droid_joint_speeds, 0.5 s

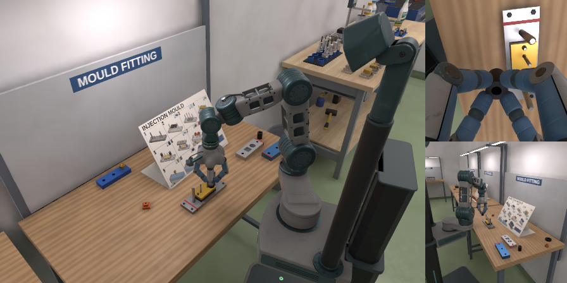R joints 69 -99 3 115 1 62 99, 395 4 997, 0 -1 -100, 35 -94 1, 20, tips 0 -19 157, 20 0 157, 0 20 157, -19 0 157. Torso joints 589. Base. Camera 42 817 1819, 32 -74 -59, -92 -39 -1

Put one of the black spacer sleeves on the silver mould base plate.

[-0.26, 0.31, 0.33, -0.36, 0.01, 0.05, -0.24, 0.97, 0.000, 0.000, 0.000, 0.000, 0.000, 0.000, 0.000, 0.000, 0.000, 0.001, 0.002, 0.000, 0.000, 0.000, 0.000, 0.000]
